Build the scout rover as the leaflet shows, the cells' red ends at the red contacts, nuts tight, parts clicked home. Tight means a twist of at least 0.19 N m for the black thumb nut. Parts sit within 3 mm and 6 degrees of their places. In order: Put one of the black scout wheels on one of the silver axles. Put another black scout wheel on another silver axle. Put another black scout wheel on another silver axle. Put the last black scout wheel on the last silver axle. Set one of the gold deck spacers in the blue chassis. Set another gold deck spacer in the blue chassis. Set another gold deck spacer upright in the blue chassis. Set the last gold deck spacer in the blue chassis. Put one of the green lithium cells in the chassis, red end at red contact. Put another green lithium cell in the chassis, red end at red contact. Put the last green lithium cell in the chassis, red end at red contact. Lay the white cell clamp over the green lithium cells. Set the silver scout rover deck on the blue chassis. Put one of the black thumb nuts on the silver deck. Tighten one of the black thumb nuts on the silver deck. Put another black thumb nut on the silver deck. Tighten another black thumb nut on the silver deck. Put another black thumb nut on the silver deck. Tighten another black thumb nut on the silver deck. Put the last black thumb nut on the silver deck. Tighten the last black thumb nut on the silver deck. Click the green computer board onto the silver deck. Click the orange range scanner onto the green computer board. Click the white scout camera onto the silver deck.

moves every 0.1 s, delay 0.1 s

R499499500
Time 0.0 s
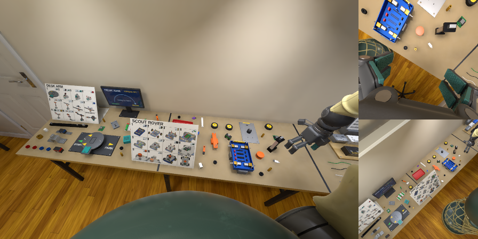C547 R648657345500600500598500518112e627488304

Re496499504
Re489498511
Re486498514
Re486499515
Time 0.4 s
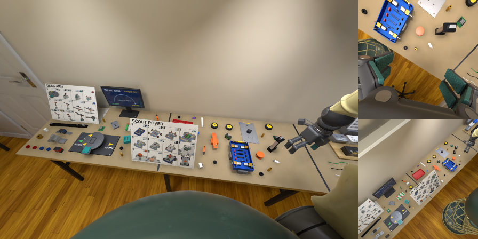C547 R648657345500600500598500518112e625488306

Re485499514
R500500499e486500514
Re486500514
Re486500514
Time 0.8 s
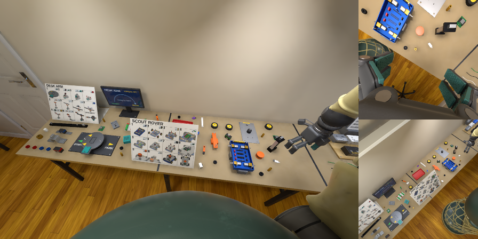C547 R648657345500600500598500518112e618487312

Re486501514
Re485501514
Re485501514
Re484502515
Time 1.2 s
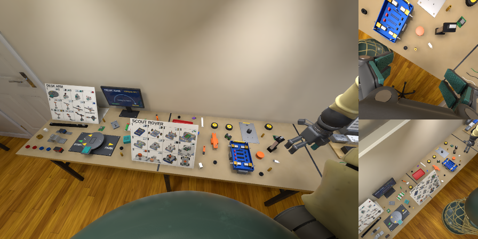C547 R648657345500600500598500518112e612488318

Re484502515
Re483503516
Re482504516
Re481505517
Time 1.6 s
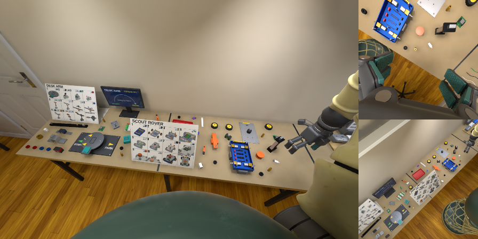C547 R648657345500600500598500518112e605489325

Re479506519
Re477508521
Re475510522
Re474512523
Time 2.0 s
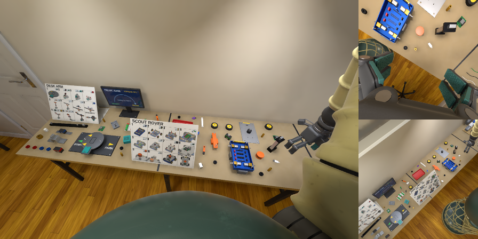C547 R648657345500600500598500518112e596492334

Re471515525
Re469518526
Re467522527
Re465525528
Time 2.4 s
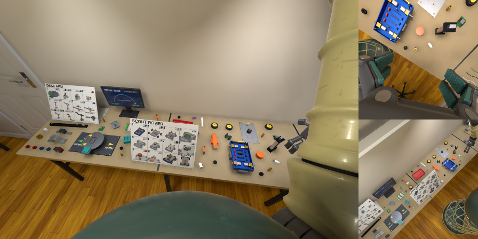C547 R648657345500600500598500518112e583498344

Re464530529
Re463534529
Re463539528
Re466539525
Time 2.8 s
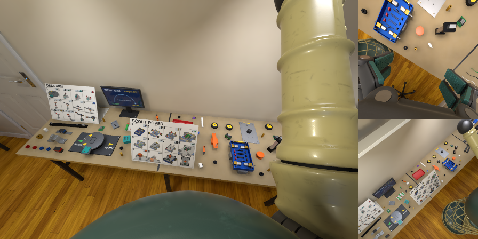C547 R648657345500600500598500518112e567511357

Re480525515
hold
hold
hold
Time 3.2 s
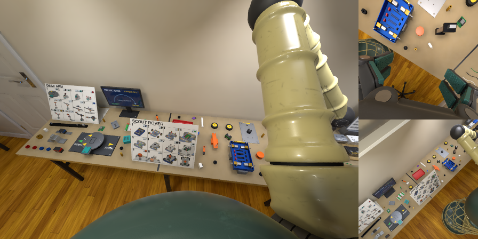C547 R648657345500600500598500518112e558522364

hold
hold
R499500499
R498501497499501501500e502499499
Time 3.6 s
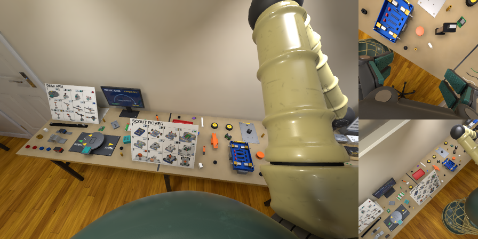C547 R648657345500600500598500518112e558522363

R496502495497502501500e504497498
R495504493496502501500e506495497
R494505492496502502500e509494496
R493506490494503502500e510495496
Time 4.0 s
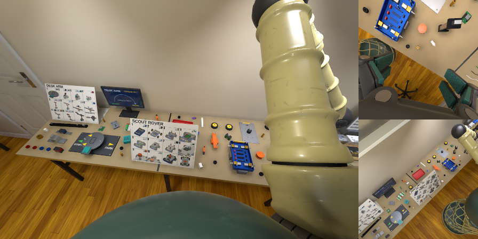C547 R646659342498600496599503515112e560520363

R491507488493503502500e512492495
R490507488493503503500e516489493
R490507489492503502500e517489492
R491507489492502501500e517488491
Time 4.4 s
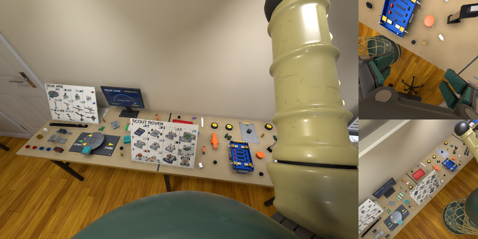C547 R643662337494599486599508510112e566516360

R490507491493502501500e518489491
R490508493493501500500e520489490
R491507496493500499500e521488488
R492507499495500499500e522488487
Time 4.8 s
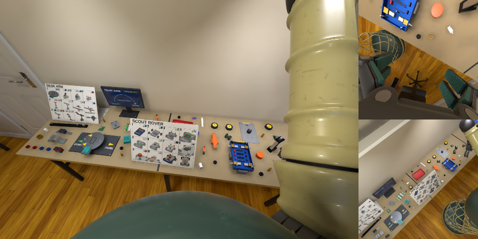C547 R639666334493597475599509507112e574511356

R492507503497499498500e522489487
R492507508498498498500e523488486
R491506513500498497500e524488484
R491506517503498497500e524488483
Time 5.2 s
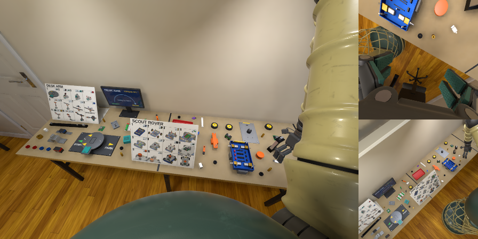C547 R636669336497596471599506508112e584506350

R491505521505497497500e524490483
R490504526507497497500e524490483
R488503530508498498500e523491483
R486501532509498499500e523492483
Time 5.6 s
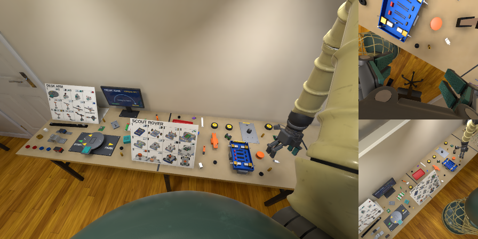C547 R631671347502598478599501513112e594502343

R485499534511498499500e522493483
R484497535512498500500e522493483
R483496534512498501500e521495484
R482494534512499502500e519496484
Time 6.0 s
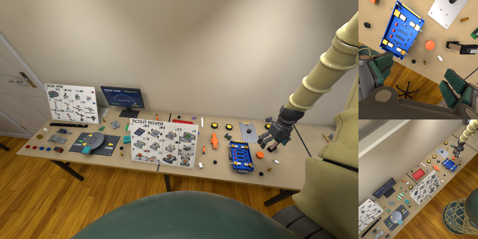C547 R625671362503600494599498516112e603499337

R482492532512499502500e517497485
R483491529511499503500e516497486
R484491526510499503500e515498489
R485492522508499503500e513499490
